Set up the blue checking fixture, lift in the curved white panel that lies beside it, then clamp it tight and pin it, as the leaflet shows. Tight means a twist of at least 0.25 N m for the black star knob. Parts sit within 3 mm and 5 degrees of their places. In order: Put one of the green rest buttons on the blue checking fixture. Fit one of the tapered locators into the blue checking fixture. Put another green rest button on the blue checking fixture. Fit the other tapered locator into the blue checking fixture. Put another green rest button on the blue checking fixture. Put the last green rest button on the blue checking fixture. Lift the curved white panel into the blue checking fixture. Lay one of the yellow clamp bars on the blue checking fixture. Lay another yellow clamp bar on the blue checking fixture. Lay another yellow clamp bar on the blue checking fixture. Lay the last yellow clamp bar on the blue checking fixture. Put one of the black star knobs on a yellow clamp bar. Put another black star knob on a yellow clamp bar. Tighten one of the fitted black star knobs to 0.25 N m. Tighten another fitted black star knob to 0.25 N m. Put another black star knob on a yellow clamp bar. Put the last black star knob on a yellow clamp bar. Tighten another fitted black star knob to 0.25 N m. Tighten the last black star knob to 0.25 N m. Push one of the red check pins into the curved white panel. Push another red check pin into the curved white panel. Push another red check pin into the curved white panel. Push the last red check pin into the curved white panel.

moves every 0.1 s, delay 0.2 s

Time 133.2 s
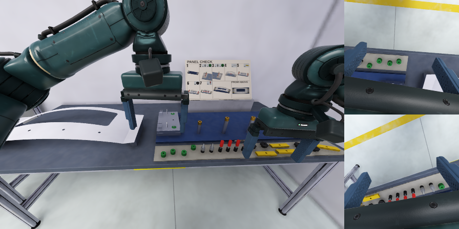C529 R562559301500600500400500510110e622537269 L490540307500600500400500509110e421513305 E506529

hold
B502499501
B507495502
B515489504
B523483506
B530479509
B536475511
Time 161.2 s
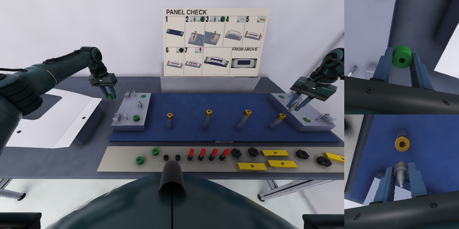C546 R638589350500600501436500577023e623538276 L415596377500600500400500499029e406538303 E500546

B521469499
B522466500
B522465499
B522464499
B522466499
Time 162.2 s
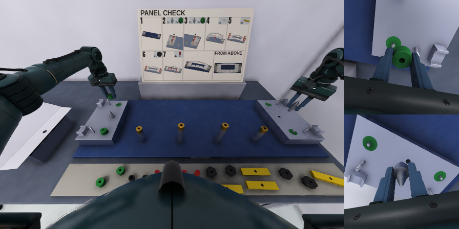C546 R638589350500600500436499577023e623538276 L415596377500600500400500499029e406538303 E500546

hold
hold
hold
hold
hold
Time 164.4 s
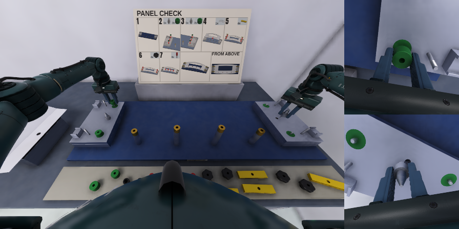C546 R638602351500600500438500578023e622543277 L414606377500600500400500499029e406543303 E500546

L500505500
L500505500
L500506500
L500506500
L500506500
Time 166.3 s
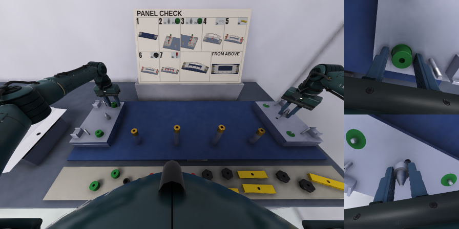C546 R638602351500600500438500578023e622543277 L414611377500600500400500499042e406546303 E500546

L499480500
L499483500
L500490500
hold
hold
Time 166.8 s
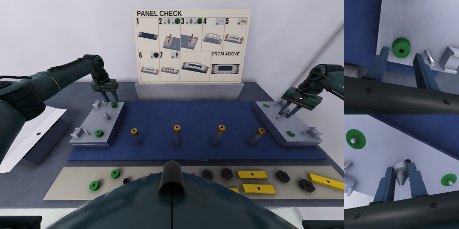C546 R638602351500600500438499578023e622543277 L414603377500600501400500499042e405542302 E500546

hold
R500500501
R499502502
R499503503
R499504504
R499504504
R499504504
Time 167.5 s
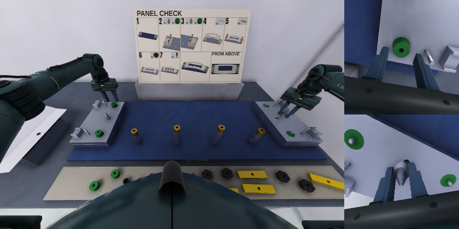C546 R637603351500600500438499578023e621543278 L414602377500600500400500499042e405542302 E500546

R499504503
R499504503
R499504502
R500505501
R500506500
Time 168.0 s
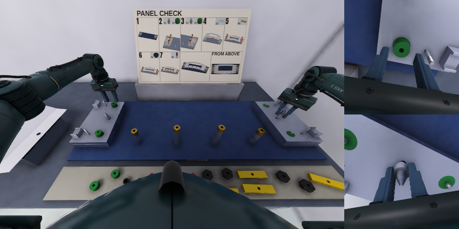C546 R637605353500600500438499578023e619544280 L414602377500600500400500499042e405542302 E500546

R500506500
R500505500
R500505500
R500505500
R500505500
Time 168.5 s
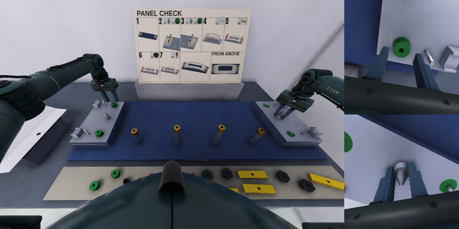C546 R637609353500600500438499578023e619546281 L414602377500600500400500499042e405542302 E500546

R500505500
R500503500500500499500
hold
hold
R500500500
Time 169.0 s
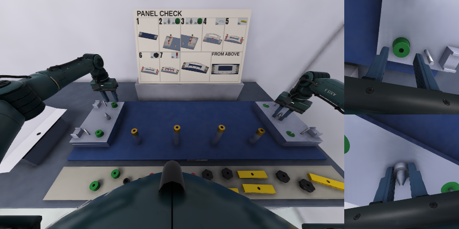C546 R637610354500600501438500578023e619546281 L414602377500600500400500499042e405542302 E500546

hold
hold
hold
R500501500500500500515
hold
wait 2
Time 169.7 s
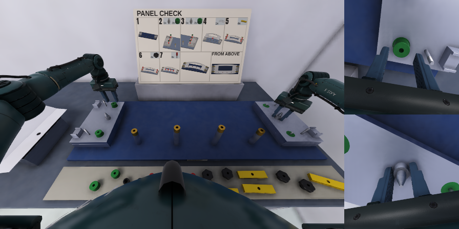C546 R637610354500600500438500578032e619546281 L414602377500600500400500499042e405542302 E500546

R500497500 L500500498
R500489500 L500498491
R500478500 L500495481
R500465500 L499490466499500500500
R497457499500500501505 L499488457
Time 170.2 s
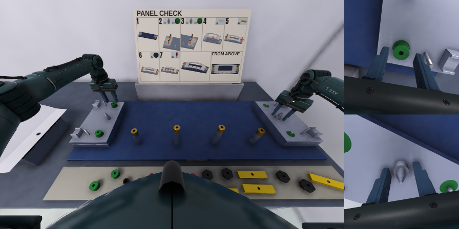C546 R637608353500600500438500578038e619545280 L414602374500600500400500500042e403542301 E500546

R488459497 L499489462
R477469493 L500493474
R463484489 L501497488
R451494486499499500500
R443499483
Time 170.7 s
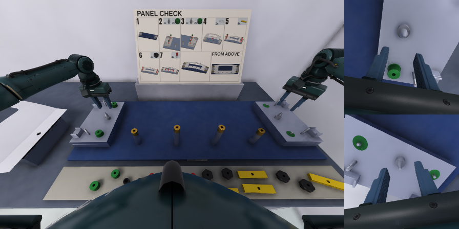C546 R627588351500600501438500578043e623539275 L414597357500600500400500500042e386540288 E500546

R439500482500499500500
R438500482500499500500
R437500482500498501500
R437500482e497499506
R437501482e494498511
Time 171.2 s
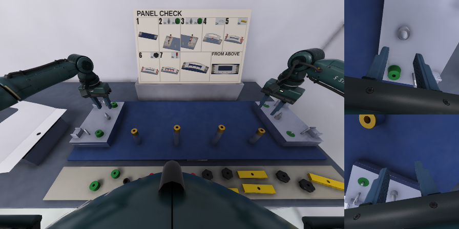C546 R596588341501600501436500577043e625540272 L414597357500600500400500500042e386540288 E500546

R436500481499499501500
R437500481
R437500482500498500500
R437500482
R438500482
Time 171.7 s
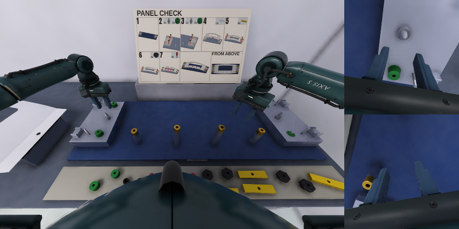C546 R563588330501600500434500575043e619540281 L414597357500600500400500500042e386540288 E500546

R438500482500499501500
R437500481500498501500
R438499481e461497532
R438499481
R438499482500499501500
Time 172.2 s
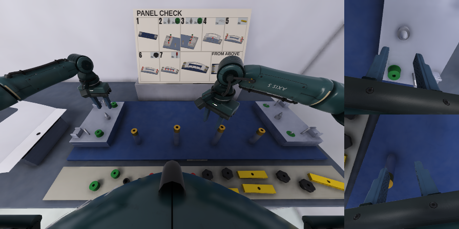C546 R531588320500600500432500574043e602540298 L414597357500600500400500500042e386540288 E500546

R438500481
R438500481500498500500
R438500481
R437500481500499501500
R438499481500499501500
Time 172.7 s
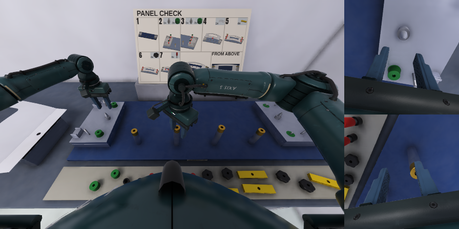C546 R498587310501600500431501572043e573540311 L414597357500600499400500500042e386540288 E500546

R440500482
R446503484500499501500
R456509487500499501500
R471522491 L500500500
R484535495
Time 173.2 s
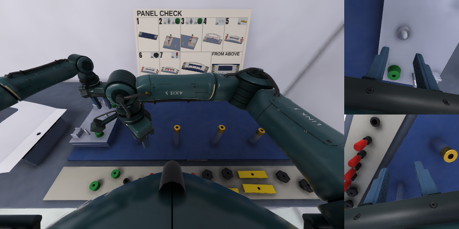C546 R469589300501600499430501571043e543540311 L414597357500600500400500500042e387540288 E500546

R494548499
R499552500
R500543500
R500529500501499500500
R500514500
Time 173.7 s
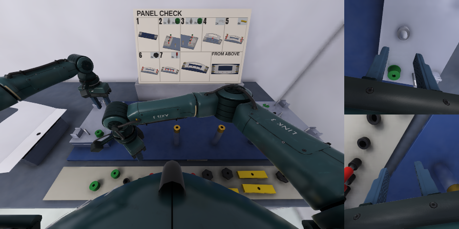C546 R465611299500600499430501571043e539551309 L414597357500600500400500500042e386540288 E500546

hold
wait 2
R500500501
hold
B499502500
B496507500
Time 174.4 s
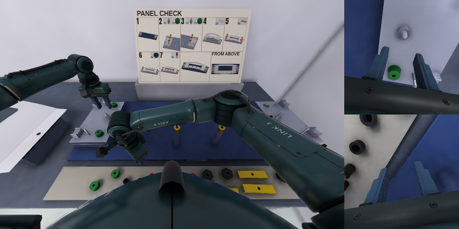C546 R465615299500600500429500570043e539552309 L414597357500600500400500500042e386540288 E500546

B492513500
B487520499
B484526499
B481530499
B480533499
